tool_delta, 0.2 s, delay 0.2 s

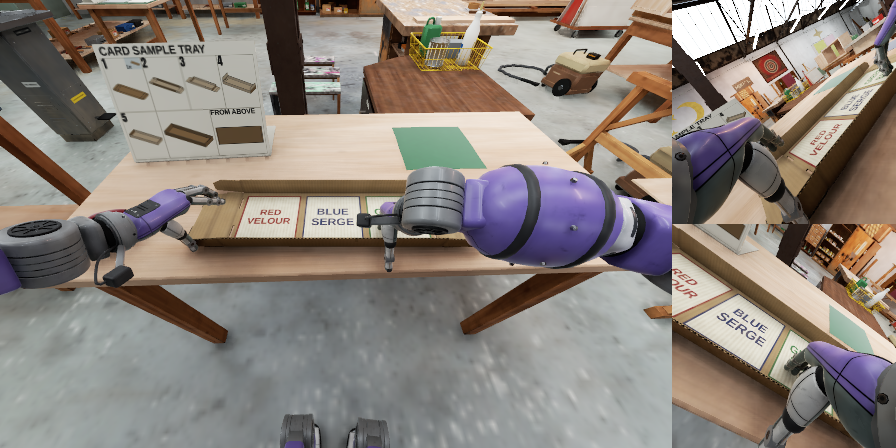R 108 408 268, 0 99 -14, 5 14 99, 96, tips 15 -11 123, 21 104 125, 4 105 125, -12 105 122. L -284 381 304, 18 91 38, -39 43 -82, 96, tips 15 10 123, 21 -104 125, 4 -105 126, -12 -105 121. Base. Camera 1274, 0 78 62, 100 0 0

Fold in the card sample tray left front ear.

R499500510505500500499t501501500i500500500m501509500r500500500 L483461519t500500501i500500500m501500499 B500500500
